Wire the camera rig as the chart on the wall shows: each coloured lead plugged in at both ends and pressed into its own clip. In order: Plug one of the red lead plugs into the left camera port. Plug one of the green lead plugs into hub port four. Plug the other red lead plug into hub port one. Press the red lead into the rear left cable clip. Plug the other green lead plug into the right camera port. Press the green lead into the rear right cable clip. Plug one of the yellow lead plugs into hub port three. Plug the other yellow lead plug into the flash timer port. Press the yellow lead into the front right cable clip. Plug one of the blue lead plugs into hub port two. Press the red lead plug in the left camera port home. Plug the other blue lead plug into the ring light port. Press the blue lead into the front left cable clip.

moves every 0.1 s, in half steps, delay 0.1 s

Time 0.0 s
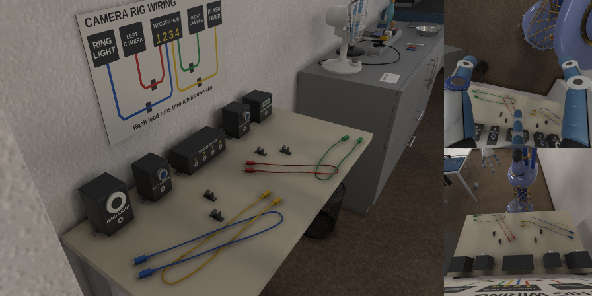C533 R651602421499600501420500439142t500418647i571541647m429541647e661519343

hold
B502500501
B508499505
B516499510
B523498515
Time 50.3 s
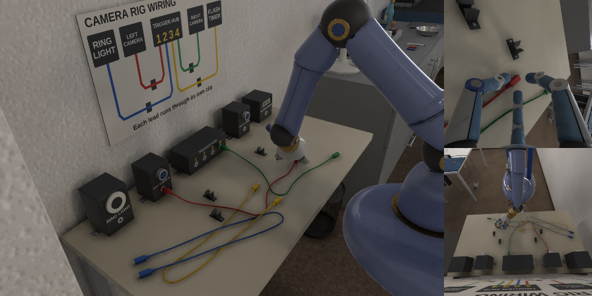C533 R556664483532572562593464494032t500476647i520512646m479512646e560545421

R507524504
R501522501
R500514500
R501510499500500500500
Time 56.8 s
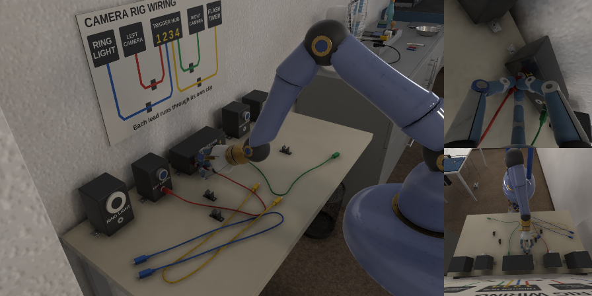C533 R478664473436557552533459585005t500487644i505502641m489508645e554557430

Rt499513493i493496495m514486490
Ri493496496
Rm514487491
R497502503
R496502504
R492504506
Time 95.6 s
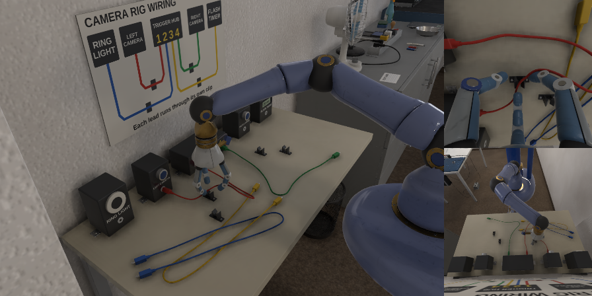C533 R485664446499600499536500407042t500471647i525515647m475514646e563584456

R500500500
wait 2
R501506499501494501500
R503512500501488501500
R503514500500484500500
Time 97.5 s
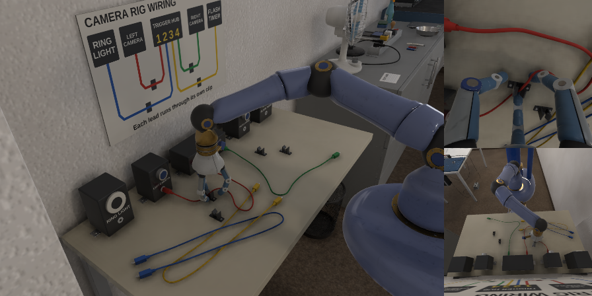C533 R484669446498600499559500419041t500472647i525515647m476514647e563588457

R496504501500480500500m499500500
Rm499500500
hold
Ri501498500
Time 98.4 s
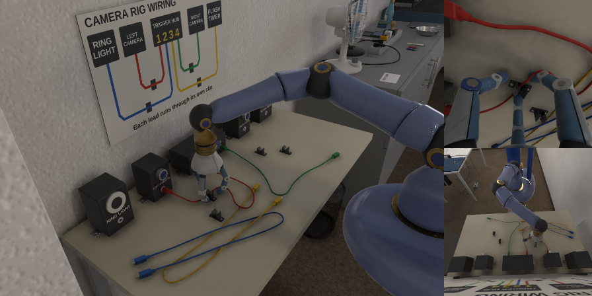C533 R484669446499600498565500424041t500472647i525513646m476515647e562589456

R511506494500546500500
R511506491501546499500m498500500e506496503
R511506491501542499500i502503501
R506506494500528500500
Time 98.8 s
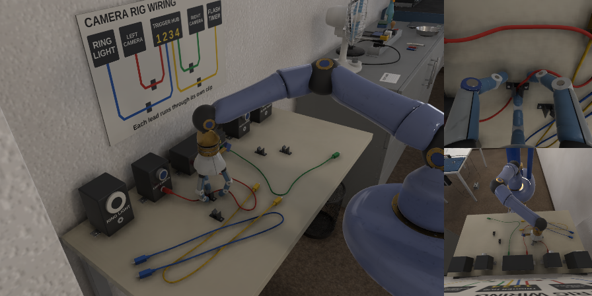C533 R486669445498600500538500407040t500472647i524512646m475514646e563586457

Rt500499500i502504501m499501501
hold
Ri502505501
hold
Ri503505501
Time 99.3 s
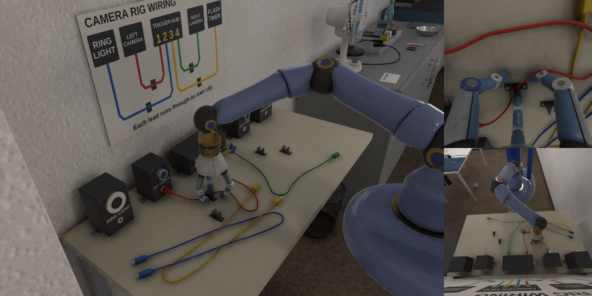C533 R486670445498600500526500403040t500471646i524513646m475514646e564586457

Ri503504502
R501504499m499501502
R503500491499500499500
R505496486
R505490483m499502501
R505480483i501500500
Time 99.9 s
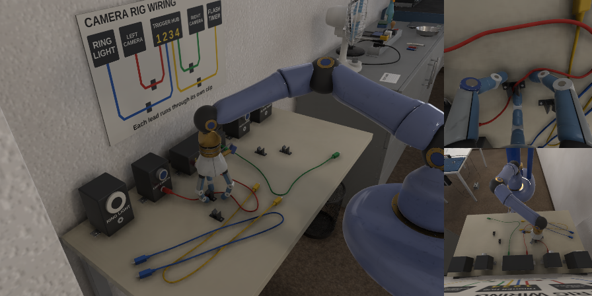C533 R487669443499600499526500403043t500471646i526516647m475514647e564585457

R503472486i499498499m500500499
R501468487m501500499
R500466492i498498499
R497464494
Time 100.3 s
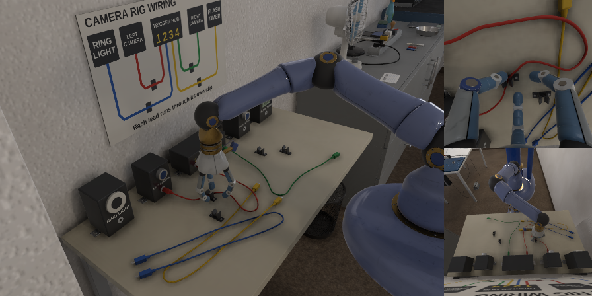C533 R488664440498600499526500403043t500471646i526516647m475515647e565582456

R499466499
R499470499e501492499
R500482500
R500494500
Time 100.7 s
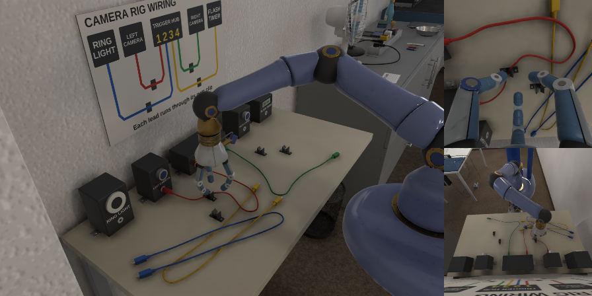C533 R487657439498600499526500403042t500471646i525515647m475515647e565578456

hold
hold
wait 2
R500502492496502501500
R498504476489508503500e501500501
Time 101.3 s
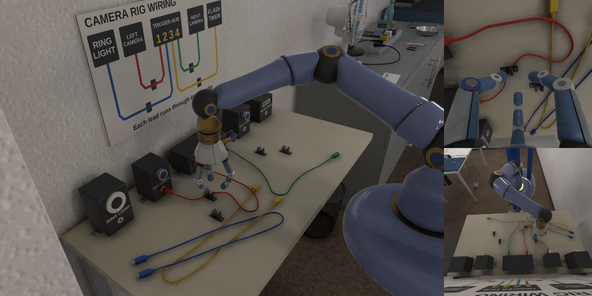C533 R487656439498600499526499403042t500471646i525515647m475515647e565578456

R497504460480514506500e504494501
R494504446473520507500e509492503
R491500432465528507500e510492504
R488496421456538508500e513488504
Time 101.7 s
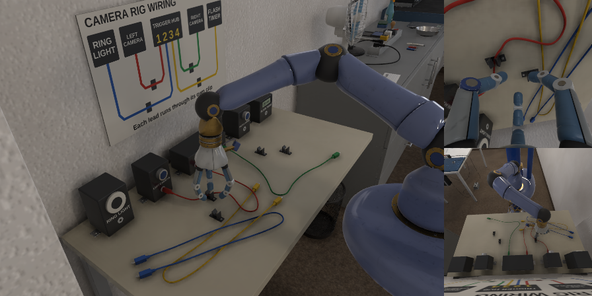C533 R486657429493598484515485402042t500471646i525515647m475515647e566577456

R483488414451548508500e517486505
R479478413443558506500e520488508
R469468420436568502500e521490510
R461462437433578496500e526490511
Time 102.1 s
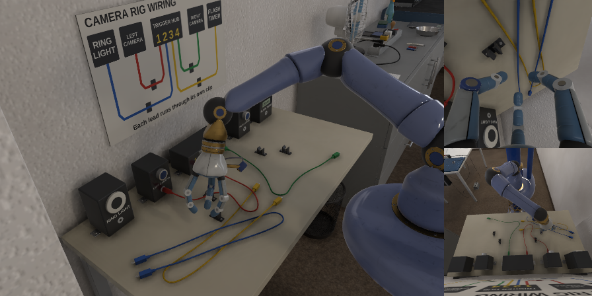C533 R482654410478587455481451415042t500471646i525515647m475515647e569574457

R454458461431590491500e524488510
R450462493431602485500t500501500e527486510
R451476530430612480500e530486510
R460494567433618474500e530486510
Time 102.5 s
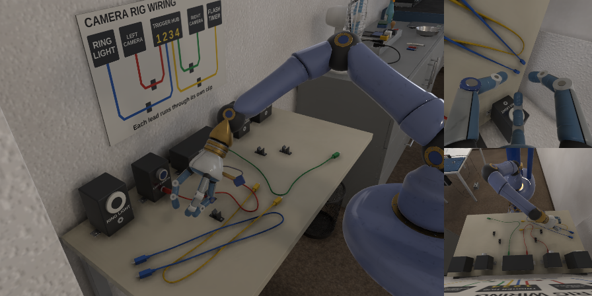C533 R471645404448564444436427476042t500471646i525515647m475515647e573571458

R477518603437626470500e530486510
R504538639442632465500
R543548676444642462500
R587548711447654465500e558472509
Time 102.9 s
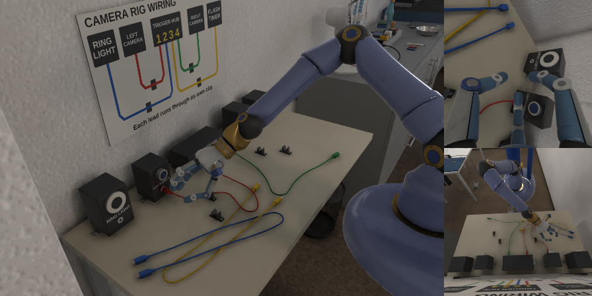C533 R467650429424562478442453567041t500472646i525515647m475515647e579567459

R635544728454664469500e565472508
R676538717466664475500e562472505
R710532683476660479500e557470499
R731522642486652480500e549472495
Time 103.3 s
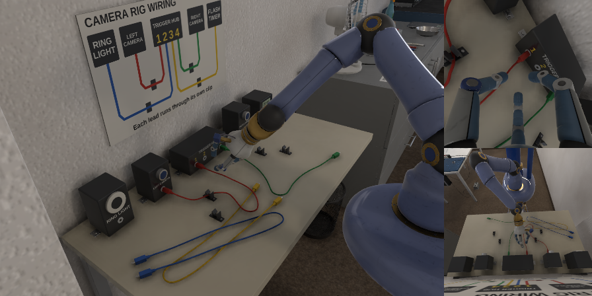C533 R498659476448578536539484591041t500472646i525515647m475515647e593562461

R739510599494642480500e544476492
R733496560501630479500e537478491
R712484526507614479500e531482491
R690478504510598479500e527484493
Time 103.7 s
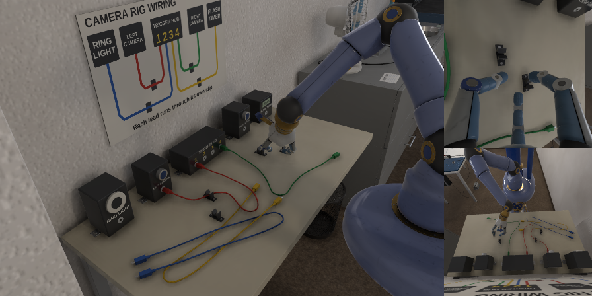C533 R548661495506583556596479520041t500472646i525515647m475515647e604556460

R658474490512582479500e520488494
R627472482511566480500e513494496
R596474479510550482500e508496497
R565480482507536484500e504498499
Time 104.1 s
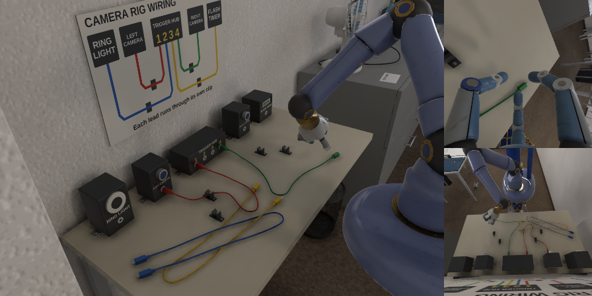C533 R580655492545576548589468467041t500472646i525515647m475515647e610553458

R535488490504520490500e500502500
R514494497501508496500
hold
R500500500
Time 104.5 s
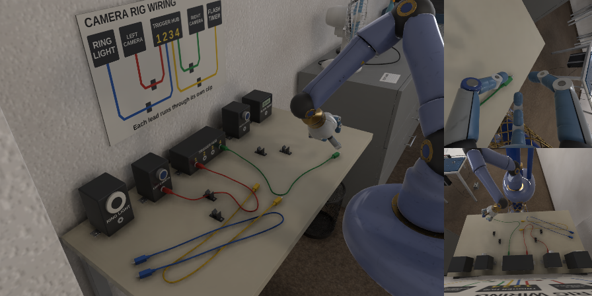C533 R587653490554572544582465456041t500472646i525515647m475515647e611553458

hold
hold
R500502500m501499500
R500520500t500505500i496497500m504497500
R500538500
